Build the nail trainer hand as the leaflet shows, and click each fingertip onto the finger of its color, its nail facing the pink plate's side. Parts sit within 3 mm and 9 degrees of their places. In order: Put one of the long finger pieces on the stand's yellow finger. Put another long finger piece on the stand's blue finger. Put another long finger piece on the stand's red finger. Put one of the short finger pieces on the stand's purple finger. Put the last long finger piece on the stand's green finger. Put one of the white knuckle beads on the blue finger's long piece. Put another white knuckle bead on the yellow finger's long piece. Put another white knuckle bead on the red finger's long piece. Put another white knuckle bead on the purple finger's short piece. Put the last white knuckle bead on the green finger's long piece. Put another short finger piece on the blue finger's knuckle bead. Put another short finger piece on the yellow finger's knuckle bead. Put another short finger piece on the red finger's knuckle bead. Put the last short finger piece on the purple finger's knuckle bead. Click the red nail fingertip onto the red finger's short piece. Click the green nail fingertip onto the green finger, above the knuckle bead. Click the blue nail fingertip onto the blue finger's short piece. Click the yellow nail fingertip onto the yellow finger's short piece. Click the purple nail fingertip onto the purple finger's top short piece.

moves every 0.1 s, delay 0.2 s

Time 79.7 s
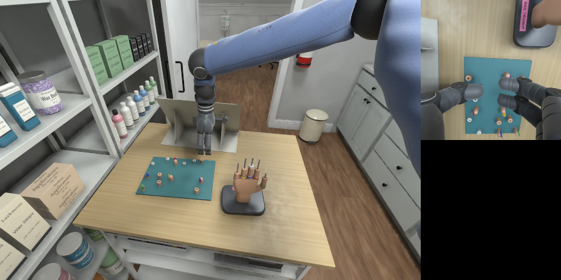C538 R492636406500600493490493401021t500477658i515521660m485522660e580508360

R477534523501500500500
R483524515
R490513508
hold
hold
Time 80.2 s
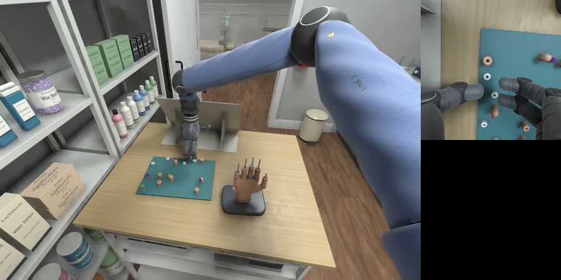C538 R478656420500600492491492401021t500477658i515521660m485522660e559523367

hold
hold
hold
hold
R499500499
hold
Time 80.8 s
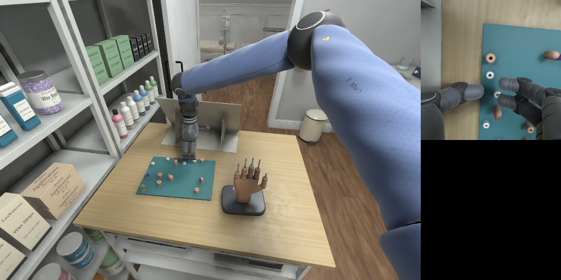C538 R477657421500600494491494401021t500477658i515521660m485522660e558524367

R499499499
hold
hold
R500509498
R501518498
R500520498
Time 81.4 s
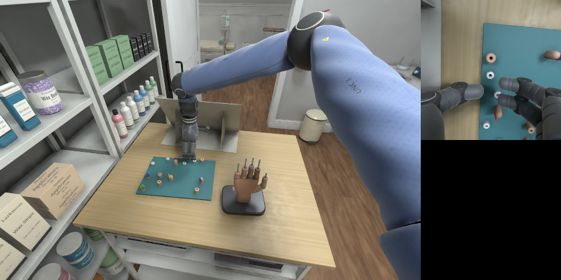C538 R477658421500600494491494401021t500477658i515521660m485522660e558524367

R499517499
R498512499
R499507498
R499503498
hold
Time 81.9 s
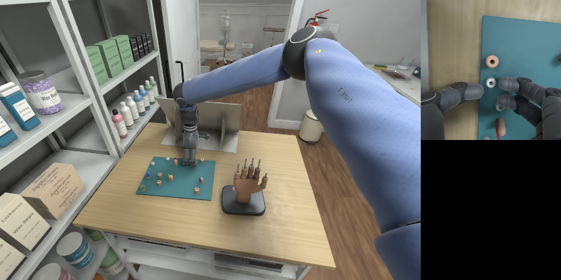C538 R477668420500600493491493401021t500477658i515521660m485522660e557531368

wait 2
Rt500505500i500496500m500495500
hold
Ri500496500m500495500
Rt500503500i500496500m500495500
Ri500496500m500495500
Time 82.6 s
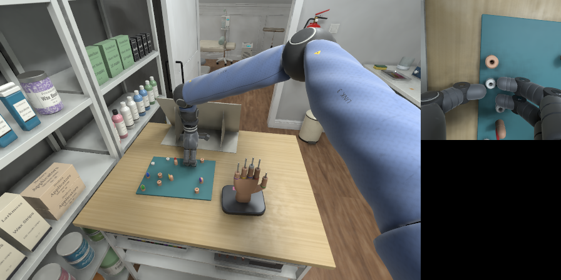C538 R477668420500600494491494401014t500482658i515518660m485518660e557531369

Rt500503500i500496500
Rt500499500i500500501m500499500
Rt500501499i500499499m500499499
Rt500502498i500498499m500499499
Rt500504499i500497499m500498499
